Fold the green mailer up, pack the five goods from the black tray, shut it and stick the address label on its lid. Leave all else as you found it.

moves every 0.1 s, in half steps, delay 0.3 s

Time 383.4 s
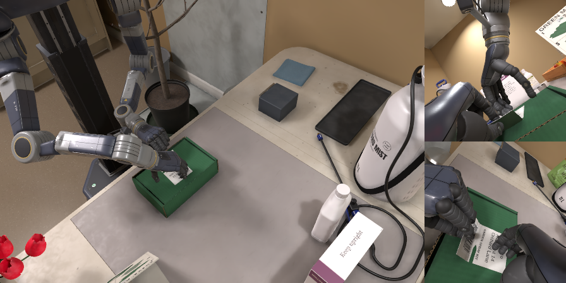C550 R454717402489599498585511552059t515510625i521584625m504584625r488584622l473587609e364672399 L450717418557562446455579542000t516457623i516447625m507455563r490457556l478458551e414702536

Ri500503501m500505502
Ri500504501m500506502
Rm500507502 Lt503487495i503514494
Ri500505501m500508502 Lt501496498i501505498
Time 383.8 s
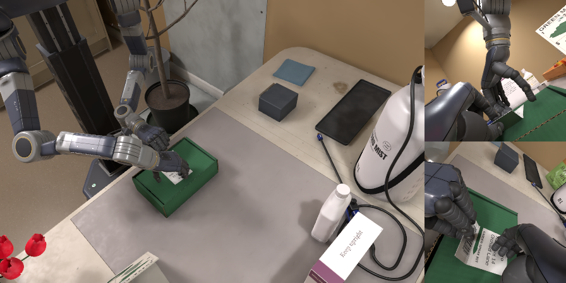C550 R455718402491600498585508552056t515510625i521581625m504580624r488584622l473587609e364673400 L450717418557562446455579542000t516457623i516447625m507455563r490457556l478458551e414702536

Ri500506501m500509503 Lt500501500i500499500
R496516502 Lt500502500i499498500
Rm500510502 Lt500503500i499497500
Ri500507500m500510502 Lt501504500i499496500
Rm500511502 Lt501510500i499492500m500502503r500502504l500502504
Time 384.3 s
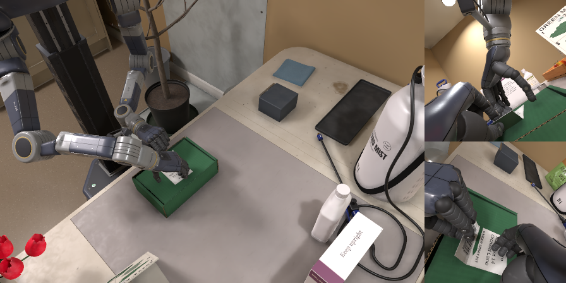C550 R455717402492600498585508552056t515510625i521581626m504580625r488584622l473587609e364673400 L450717418557562446455579542000t515458623i517447625m507455563r490457556l478458551e414702536

Ri500507499 Lt501511500i499492500m500501504r500501504l500501503
Ri500507499m500512502 Lt501511500m500501508r500502507l501502506
Ri500507499 Lt502508500l501501503
Rm499513502 Lt502507501m500500503r500500504l500500502
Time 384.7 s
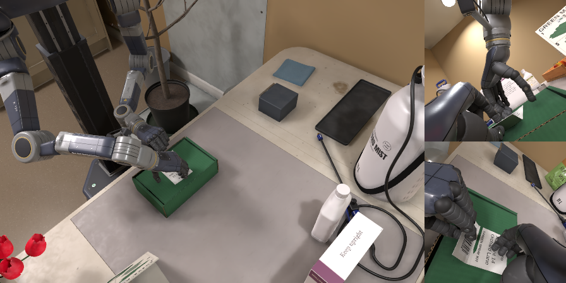C550 R455717402492600498585508552057t515510625i521582626m504581625r488584622l473587609e364673399 L449716418557562446455579542000t514464624i516442625m507455564r490458556l478459551e414702536

Ri500503500m499514502 Lm500500502r500500502l500500502
Ri500501500m499515502 Lt502506502m500500502r500500502
hold
Ri501500501m499516503 Lm499500502r500500502l500500502
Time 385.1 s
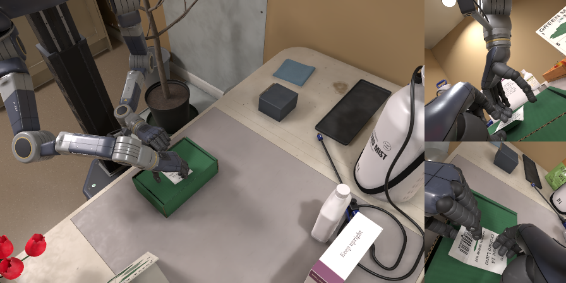C550 R455717402492600498585508552059t515510625i521587625m504581624r488584622l473587609e364673400 L450716418557561446455579542009t515470623i515436625m507457571r490459563l478461556e415702536

Ri501499501 L498504504
Ri501498501m499517503 L488502512
Ri500498500 L476498520m500500501l501500501
Ri500498500m499516502 L466490528502500504500
Ri500498500 L474480532506500506500
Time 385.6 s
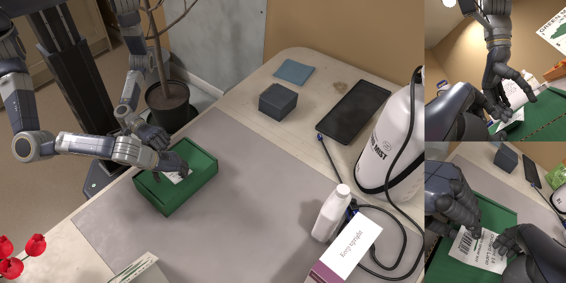C550 R455717402492600498585508552060t515510625i521587626m504582625r488584622l473587609e364673400 L449716419558561446455579542009t516471624i515436625m506457573r490459566l478461559e414702536

Ri500499500 L500470542510500510500t499498500
L530464554512500514500t499495500
Rm500512502 L558464564512500514500
L576468566512500512500
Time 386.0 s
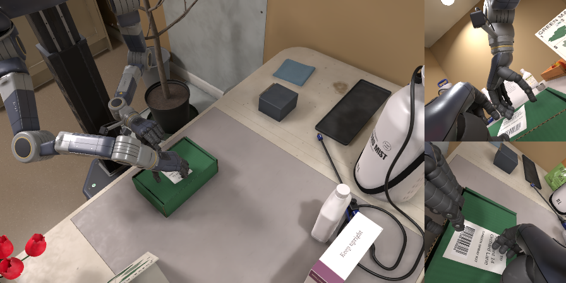C550 R455717402493600498585508552061t515510625i521584626m503586625r488584622l473587609e364674400 L444713425555565448453576545014t517476625i515436625m506457574r490459566l479461560e412702541

Rm500511502 L582470562510500510500
L580472558510500510500
L580472560510498512500
Rm500510503 L582470562512498512500
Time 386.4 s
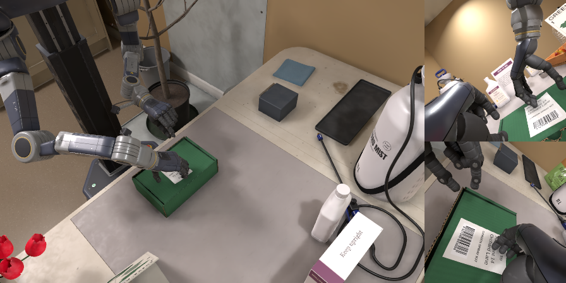C550 R455717402493600498585508552061t515510625i521584626m504586625r488584622l473587609e364674400 L457706439548575454446566551009t516471625i515436625m506457574r490459566l479461560e403698551

L582470560512500510500
L572470554510502510500
Rm500510503 L542480532
hold
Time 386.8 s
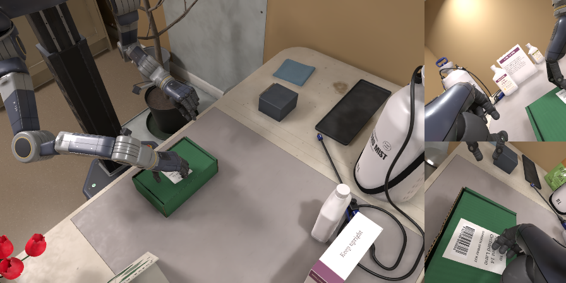C550 R455717402493600498585508552060t515510625i521584626m504585625r488584622l473587609e364674400 L474699452542582461440557556009t516471625i515436625m506457574r490459566l479461560e401697552

hold
Rm500510502 L500502500
hold
R496516502
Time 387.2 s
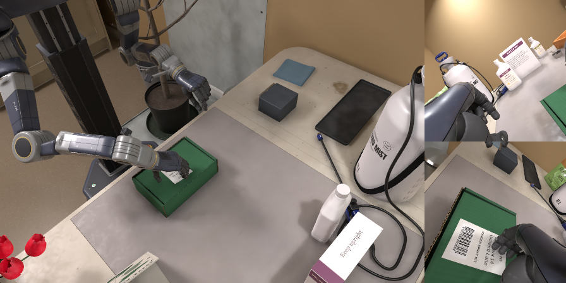C550 R456717402493600498585507552060t515510625i521584626m504585626r488584622l473587609e364674400 L482696458539585463439553558009t516471625i515436625m506457574r490459566l479461560e403699548

R494502504 L500500500
R492486508
R476480524
R458480538m500499500
R446488546m500492498
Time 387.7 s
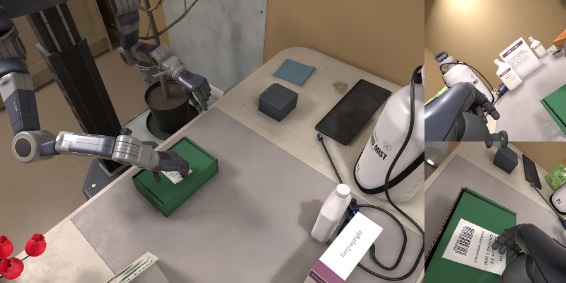C550 R455717402492600498585508552061t515510625i521584626m504586626r488584622l473587609e364673399 L482696458539585463438553558009t516471625i515436625m506457574r490459566l479461560e403699548

R448496544m500491498
R470508526m500493498
R492520508
R502528500e498502500
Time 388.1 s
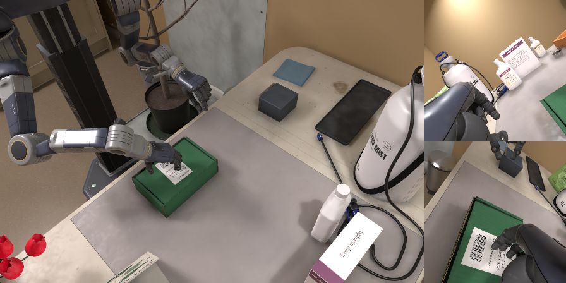C550 R448714409490599497585510552063t515510625i521584626m504591627r488584622l473587609e358677400 L482696458539585463438553558009t516471625i515436625m506457574r490459566l479461560e403699549

R500526498
R498514498
Rm500501501
hold
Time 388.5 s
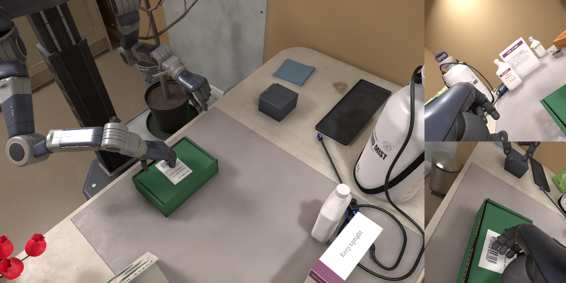C550 R444717412489599497585510552060t515509625i521584626m504584625r488584622l473587609e354680402 L482696458539585463438553558009t516471625i515436625m506457574r490459566l479461560e403699548

hold
R496486498i499500500m500502502 Lt499504499i499495500
R492460496 Lt499513499i499487500
R484440492500506498500 Lt500520499i500479500
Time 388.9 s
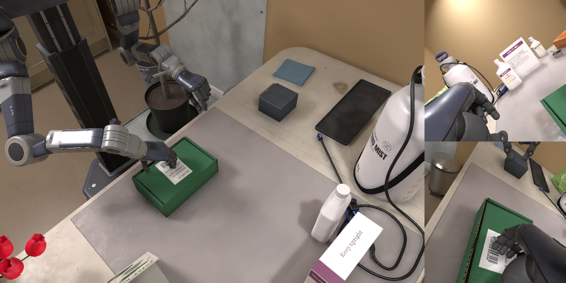C550 R444718413491600498585509552059t515509625i521584626m504583624r488584622l473587609e354680402 L482696458539585463438553558009t516471625i515436625m506457574r490459566l479461560e403699548

R470436488500514494500m500499499 Lt500526500i500475500
R452446480502522490500 Lt500527500i500474500
R436460474502526486500 Lt500522499i500479499
R432466472502528484500 Lt500514498i500488498
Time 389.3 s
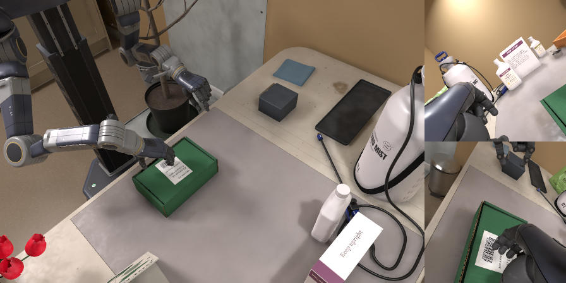C550 R443711411491600498586509551060t515509625i521584626m504585626r488584622l473587609e353679400 L482696458539585463438553558026t515481624i515424625m506457574r490459566l479461560e403699548

R432466470504530484500e430530538
R432464470504530486500e436526542
R430462470502530486500e446526548
R430462472502530484500e454528552
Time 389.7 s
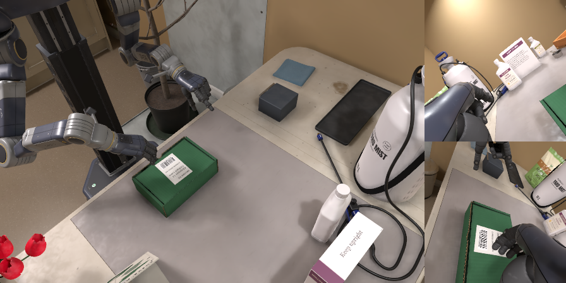C550 R431701406501600500594499534060t515509625i520584626m504584625r488584622l473587609e339685405 L482696458539585463438553558068t515510624i515396624m506457574r490459566l479461560e403699548

R436466476502528486500
R462480486502518492500
R488494496
hold
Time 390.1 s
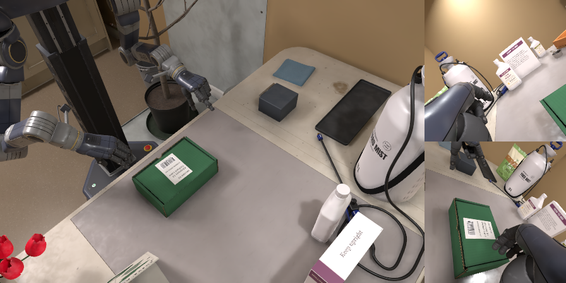C550 R416692399514599501598486510060t515509625i520584626m504584625r488584622l473587609e327691416 L482696458539585463438553558071t515512623i515395624m506457574r490459566l479461560e403699548

hold
hold
R498498502
L498498502
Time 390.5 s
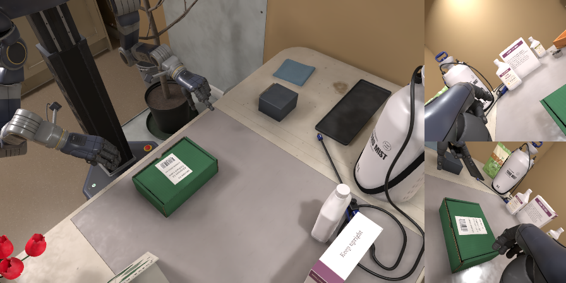C550 R411690397518598500598482502060t515509625i520584626m504584625r488584622l473587609e324693420 L482696458539585463438553558071t515512623i515395624m506457574r490459566l479461560e403699548

L496498502
hold
hold
hold
hold
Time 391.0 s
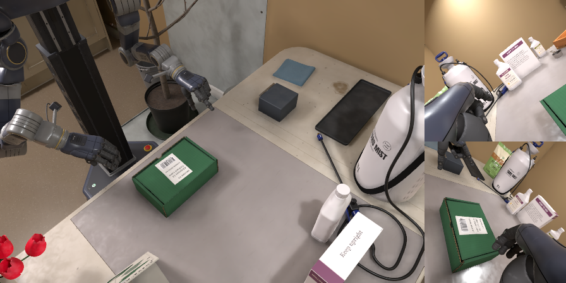C550 R411690397517598500598483503060t515509625i520584626m504584625r488584622l473587609e324693420 L482696458539585463438553558071t515512623i515395624m506457574r490459566l479461560e403699548

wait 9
Rt500498500i501502500m500502500r500503500l500502500
Rt500490500i501510500m500511500r500511500l500507499
Rt500482499i500519499m500519500r500517500l500513496
Rt500481498m500519500r500519500l500513495
Rl500510495
Ri500505499m500505500
hold
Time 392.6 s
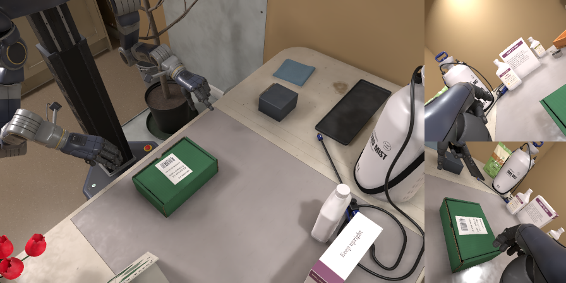C550 R411690397517598500598483503078t515501625i521594626m504594626r488594622l472594607e324693420 L482696458539585463438553558071t515512623i515395624m506457574r490459566l479461560e403699548

Rt500499500m500501500
hold
hold
hold
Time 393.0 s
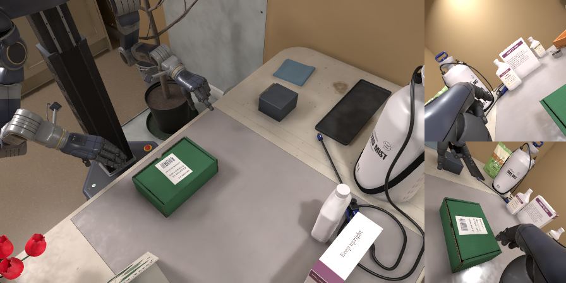C550 R411690397517598500598483503096t515488623i521606624m504606625r488606622l472604603e324693420 L482696458539585463438553558071t515512623i515395624m506457574r490459566l479461560e403699548

hold
hold
hold
hold
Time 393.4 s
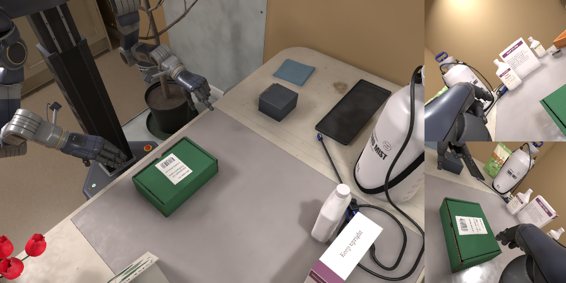C550 R411690397517598500598483503096t515488623i521606624m504606625r488606622l472604602e324693420 L482696458539585463438553558071t515512623i515395624m506457574r490459566l479461560e403699548

hold
hold
hold
hold
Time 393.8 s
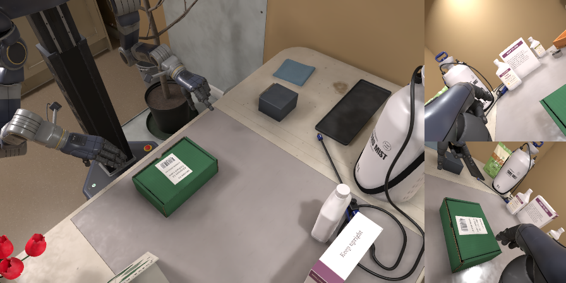C550 R411690397517598500598483503096t515488623i521606624m504606625r488606622l472604602e324693420 L482696458539585463438553558071t515512623i515395624m506457574r490459566l479461560e403699548

done
